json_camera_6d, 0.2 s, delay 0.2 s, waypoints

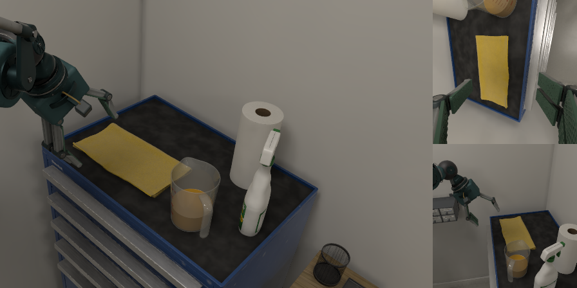R -294 -22 996, 17 49 85, -59 74 -31, 130. Camera 1776, 13 -79 -60
{"arm": {"position": [-0.294, -0.022, 0.996], "rotation": [0.789, 0.453, -0.416, -0.591, 0.744, -0.311], "gripper": 0.130}}

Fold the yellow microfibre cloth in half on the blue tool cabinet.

{"arm": {"position": [-0.288, -0.021, 0.989], "rotation": [0.786, 0.447, -0.427, -0.590, 0.747, -0.306], "gripper": 0.130}}
